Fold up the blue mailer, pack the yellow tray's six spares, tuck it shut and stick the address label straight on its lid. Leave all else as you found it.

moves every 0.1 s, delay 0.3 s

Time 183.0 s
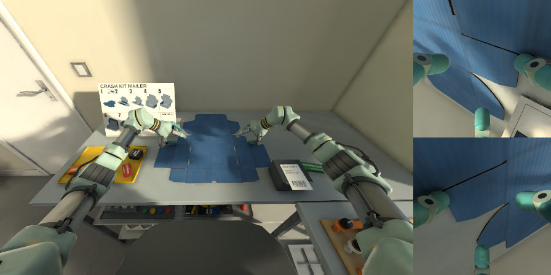C542 R552631398458582539439442555074t500455647i539522646m461522646e599584307 L461630395558575533435566463073t500544647i539478646m461478646e412598308 E500542

R490502496 L492499498
hold
Rt500497501
hold
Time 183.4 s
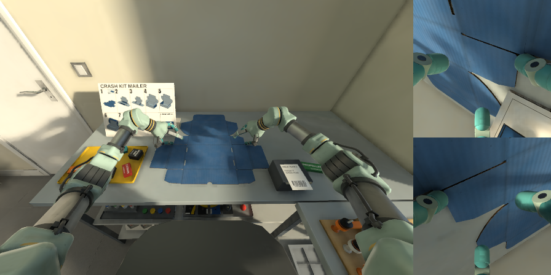C542 R548631396458582539439443556074t500454646i539522646m461522646e599584307 L456630394558574533436567463073t500545647i539478646m461478646e409598307 E500542

hold
R496501497 L498500500
R494501497 L497500500t500504500
R491501495500501501500t500497500 L495499500500501500500
R491501493500502501500 L494499499
R492501490 L494499498500503500500
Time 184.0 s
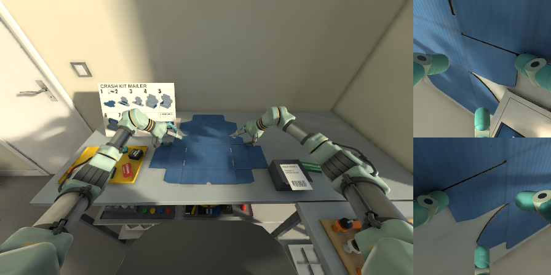C542 R547631396459582539439443556074t500455647i539522646m461522646e599584308 L456630394558574533435567463073t500545647i539478646m461478646e408598306 E500542

R496501488501503501500 L496500496501504500500
R497501486500503501500t500497501 L498499494501505500500t500504501
R498501484499504501500 L500499490500505500500
R497500481 L501500488500505500500
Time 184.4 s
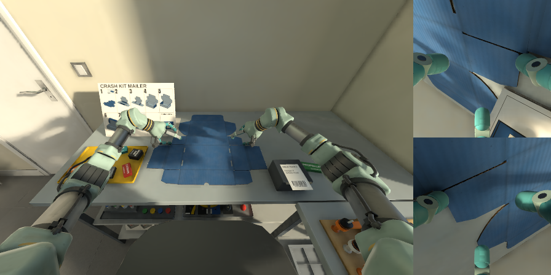C542 R545631394459582540440443556074t500455646i539522646m461522646e599585307 L454630394559574532435567464074t500545646i539478646m461478646e408597306 E500542

R496500478498503501500t500493501 L502500486500505500500
R496500476498504501500 L502501484
R496502477498504501500t500491500 L502501482t500502500
R499503479t500491500 L501501482t500501500
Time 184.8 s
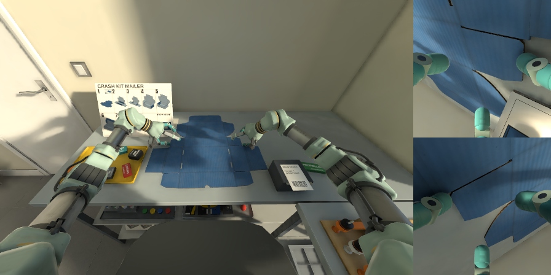C542 R545631391460581543442442557071t500459647i539522646m461522646e602586303 L453630392560575529433566468075t500547647i539478646m461478646e406596305 E500542

R500503478498502500500t500491500 L501501483
R500503474499502500500t500491501 L501500482
R500503472 L501500482t500502501
R499503472t500490501 L501500483
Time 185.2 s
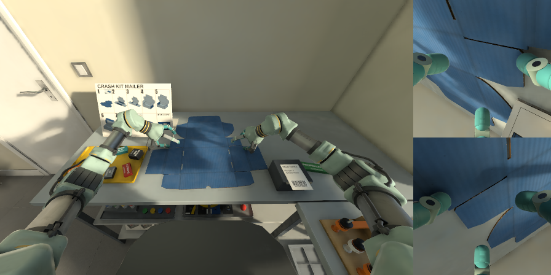C542 R545631385461581543444442560073t500457646i539522646m461522646e606588301 L453630387561575527432566470074t500546647i539478646m461478646e404599303 E500542

R499503475t500490501 L501500485
R499503480t500490501 L500500489
R500503485t500489501 L501500491
hold
